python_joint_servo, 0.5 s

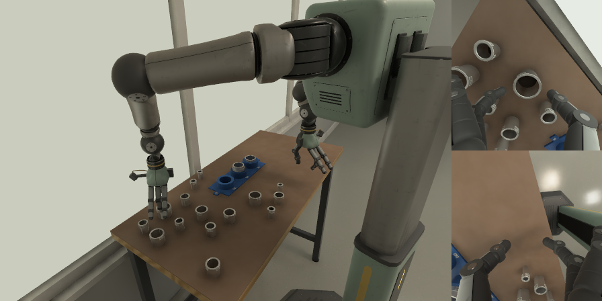R joints 81 31 -126 129 -61 -29 3, 283 -149 87, -2 0 -100, -100 1 2, 54, tips 0 -37 145, 23 103 129, 0 35 147, -23 103 129. L joints 85 55 -123 85 -54 0 -94, 497 422 66, -1 2 -100, 82 -57 -2, 69, tips 0 44 145, 23 -102 129, 0 -42 147, -23 -102 129. Torso joints 932. Base. Camera -272 716 645, 71 -55 -44, -63 -77 -5
right.servo_j([1.416, 0.538, -2.193, 2.244, -1.067, -0.506, 0.053])
right.gripper.move(0.054)
right.move_thumb(0.000, -0.037, 0.145)
right.move_index(0.023, 0.103, 0.129)
right.move_middle(0.000, 0.035, 0.147)
right.move_ring(-0.023, 0.103, 0.129)
left.servo_j([1.478, 0.955, -2.146, 1.480, -0.935, -0.009, -1.637])
left.gripper.move(0.069)
left.move_thumb(0.000, 0.044, 0.145)
left.move_index(0.023, -0.102, 0.129)
left.move_middle(0.000, -0.042, 0.147)
left.move_ring(-0.023, -0.102, 0.129)
torso.move(0.932)
base.move(0.000, 0.000, 0.000)

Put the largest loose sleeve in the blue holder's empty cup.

right.move_thumb(0.000, -0.036, 0.145)
right.move_index(0.023, 0.103, 0.128)
right.move_ring(-0.023, 0.103, 0.128)
left.servo_j([1.453, 0.941, -2.147, 1.455, -0.913, -0.007, -1.643])
left.gripper.move(0.065)
left.move_thumb(0.000, 0.042, 0.145)
left.move_index(0.023, -0.103, 0.129)
left.move_middle(0.000, -0.039, 0.147)
